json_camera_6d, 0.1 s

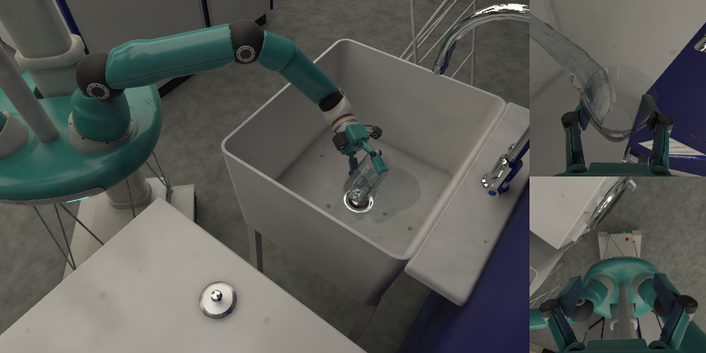R -529 -88 518, 4 61 79, -99 11 -3, 96. L 257 1 922, 35 87 -35, 35 -47 -81, 67. Camera 980, -4 -61 -79
{"right": {"position": [-0.529, -0.088, 0.518], "rotation": [0.105, 0.788, -0.607, -0.994, 0.108, -0.031], "gripper": 0.096}, "left": {"position": [0.257, 0.001, 0.922], "rotation": [0.869, -0.164, 0.467, 0.347, -0.473, -0.810], "gripper": 0.067}}

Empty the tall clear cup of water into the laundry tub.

{"right": {"position": [-0.529, -0.088, 0.518], "rotation": [0.105, 0.787, -0.608, -0.994, 0.108, -0.031], "gripper": 0.096}, "left": {"position": [0.259, 0.005, 0.926], "rotation": [0.829, -0.106, 0.549, 0.433, -0.500, -0.750], "gripper": 0.058}}
